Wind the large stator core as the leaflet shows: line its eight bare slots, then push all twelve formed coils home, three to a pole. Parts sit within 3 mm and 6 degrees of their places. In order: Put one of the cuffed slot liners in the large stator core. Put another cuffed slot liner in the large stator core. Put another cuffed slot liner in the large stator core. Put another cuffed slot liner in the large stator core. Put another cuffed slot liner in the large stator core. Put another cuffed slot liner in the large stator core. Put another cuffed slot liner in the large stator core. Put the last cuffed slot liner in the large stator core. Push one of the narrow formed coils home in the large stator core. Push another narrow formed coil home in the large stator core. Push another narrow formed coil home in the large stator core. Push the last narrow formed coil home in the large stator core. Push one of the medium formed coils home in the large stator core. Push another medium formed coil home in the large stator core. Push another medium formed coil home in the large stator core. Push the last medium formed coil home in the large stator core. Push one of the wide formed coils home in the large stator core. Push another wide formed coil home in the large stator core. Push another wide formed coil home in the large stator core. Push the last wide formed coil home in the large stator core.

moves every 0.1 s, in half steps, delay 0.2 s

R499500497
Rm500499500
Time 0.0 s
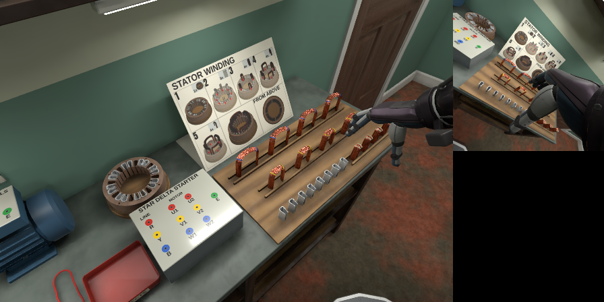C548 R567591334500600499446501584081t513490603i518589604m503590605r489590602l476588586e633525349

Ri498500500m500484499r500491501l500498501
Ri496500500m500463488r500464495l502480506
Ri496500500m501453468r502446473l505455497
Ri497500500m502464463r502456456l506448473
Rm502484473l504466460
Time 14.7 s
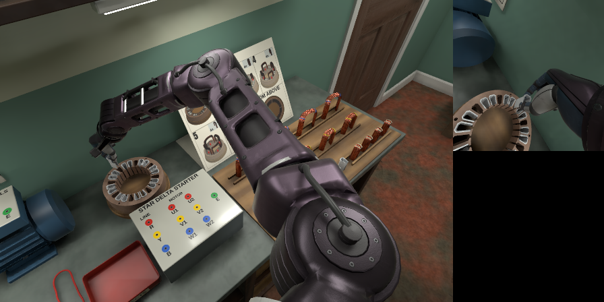C548 R414632369501600499414501551003t513527605i514550605m506537556r492535549l482534545e494559343

hold
hold
hold
R501502498500504500500
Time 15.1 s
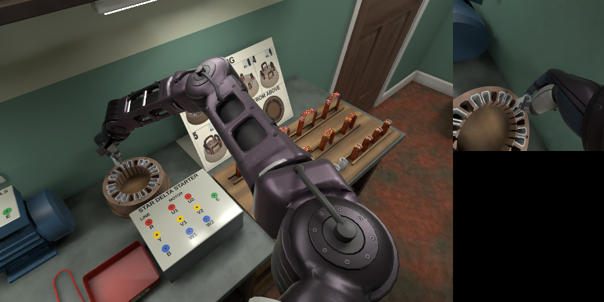C548 R414634373501600499414501550003t513527605i514550605m506537556r492535549l482534545e492563343

R498504499497510498500
R496508502495514497500
R493510503493518496500
R493510503492518493500
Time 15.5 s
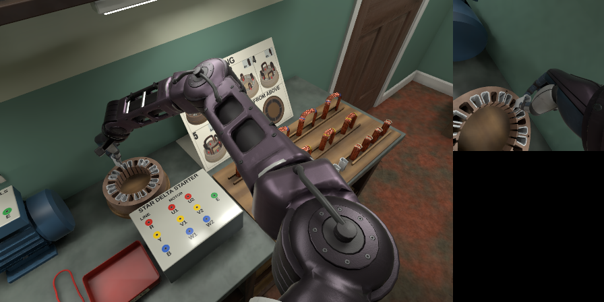C548 R414635373501600498415502553003t513527605i514550605m506537556r492535549l482534545e491563343

R495510504492518493500
R495510504493518496500
R496510502495516497500
R497508501495512497500
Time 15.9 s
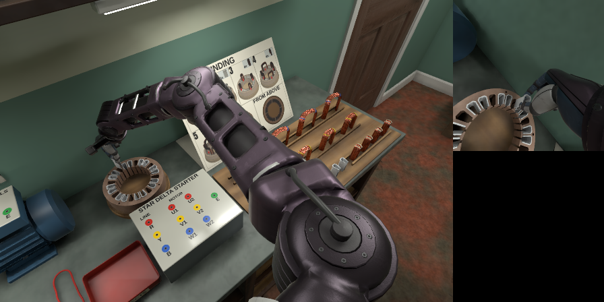C548 R413638374505600492424509565003t513527605i514550605m506537556r492535549l482534545e486565340

R496502500497508498500
R498500499
R501500498500502500500
hold
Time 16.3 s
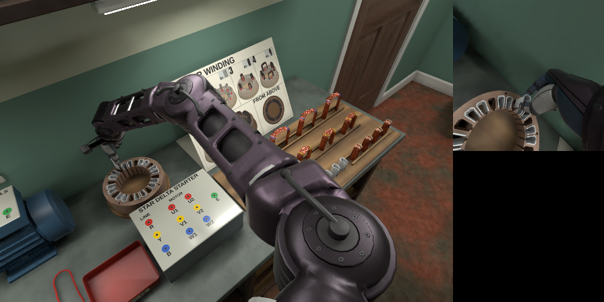C548 R412640374506599488430513570003t513527605i514550605m506537556r492535549l482534545e483567338

hold
R500498496
R500498496498500499500
R500498496497500498500
R503498495497500498500
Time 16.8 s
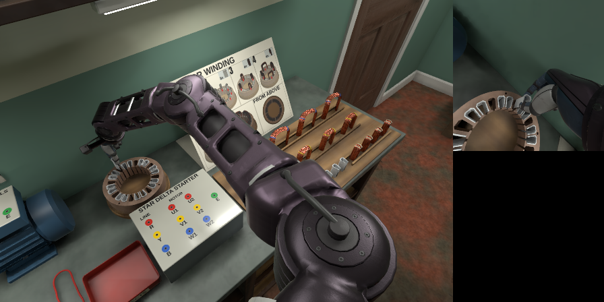C548 R412640374506599487430513571003t513527605i514550605m506537556r492535549l482534545e483568338

hold
R502498497
hold
hold
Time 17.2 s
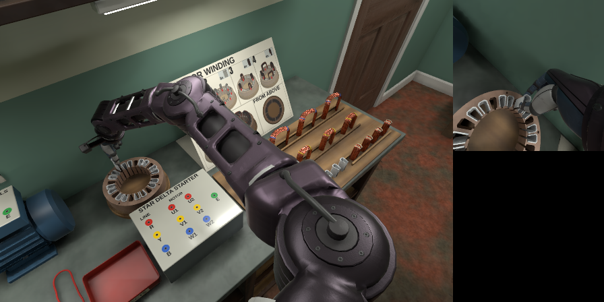C548 R412640374507599485431515570003t513527605i514550605m506537556r492535549l482534545e482568338

R501498498
hold
R501500498
R501502498
R502502497
R502502497
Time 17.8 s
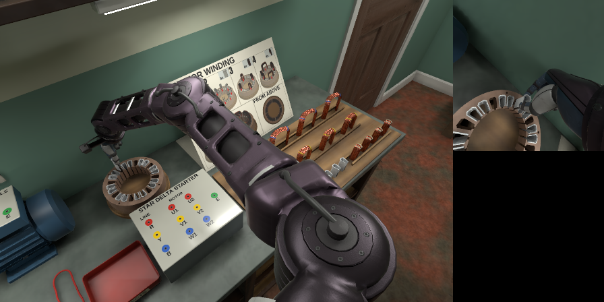C548 R412640374507599485431515570003t513527605i514550605m506537556r492535549l482534545e482568338

R501502498
hold
R499504497
hold
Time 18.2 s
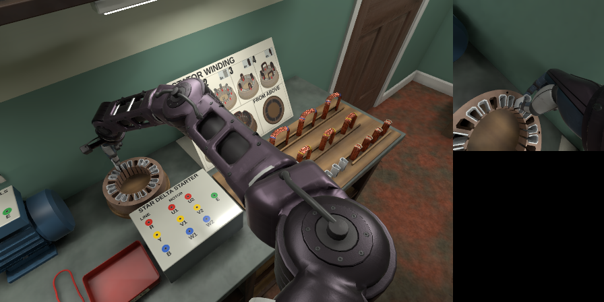C548 R412641374507599485431515570003t513527605i514549605m506537556r492535549l482534545e482569338

R501498498
hold
hold
hold
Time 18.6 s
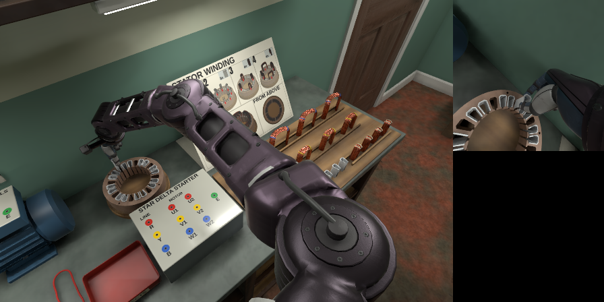C548 R412641374507599485431516570003t513527605i514549605m506537556r492535549l482534545e482569338

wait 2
R502498497
hold
R501498494
hold
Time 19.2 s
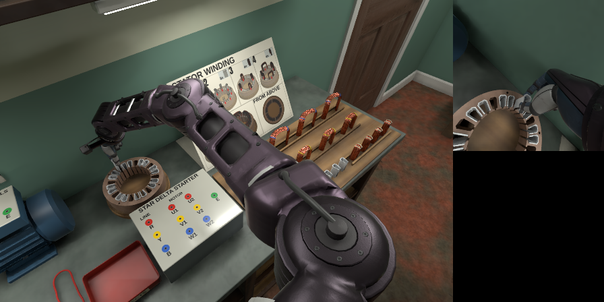C548 R412641374507599485431515570003t513527605i514549605m506537556r492535549l482534545e482569338

hold
hold
R501500498
hold
R502502497
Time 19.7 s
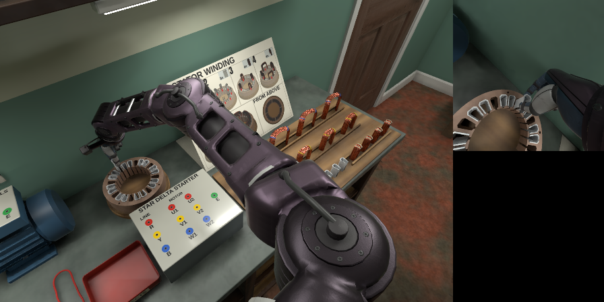C548 R412641374507599485431515570003t512527605i514549605m506537556r492535549l482534545e482569338

R502504497i500497499r500500501
R501504498m500500501l501500501
R501506498
R501508498
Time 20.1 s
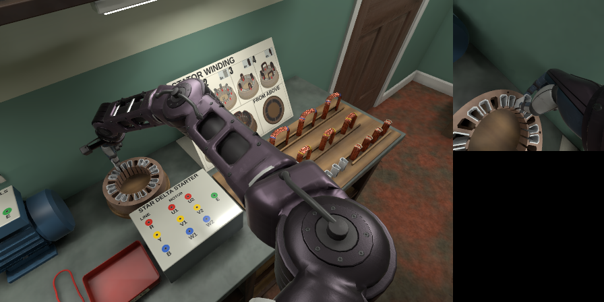C548 R412641374507599485431515570003t513527605i514549605m506537556r492535550l482534545e482569338

Ri500496499
R502506497
hold
hold
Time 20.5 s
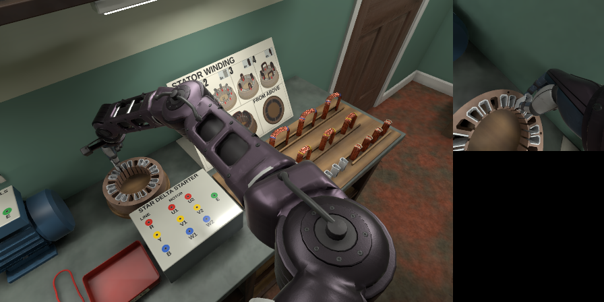C548 R412642374507599485431515570003t513527605i513550605m506536557r492535551l482534546e481570337

hold
R502498497502500501500
R502496497502500504500
R502494497504500505500
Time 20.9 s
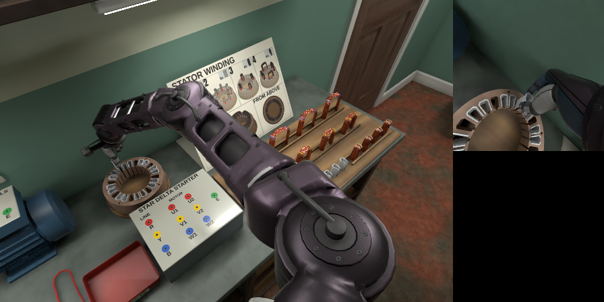C548 R412642374507599485431515570003t513527605i513550605m506536557r492535551l482534546e481570337

R504494498506500506500
R503496499505498508500
R503498499503498507500
R501498498502500504500
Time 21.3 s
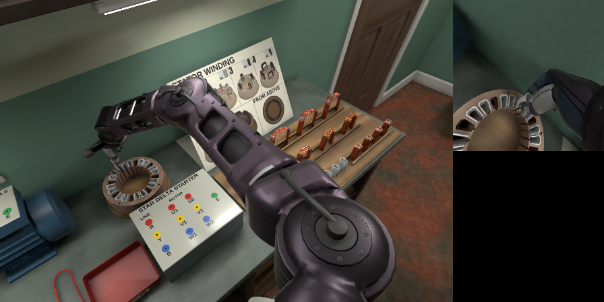C548 R412642374504599488430511571003t513527605i513550605m506536557r492535551l482534546e483569339

hold
hold
hold
hold
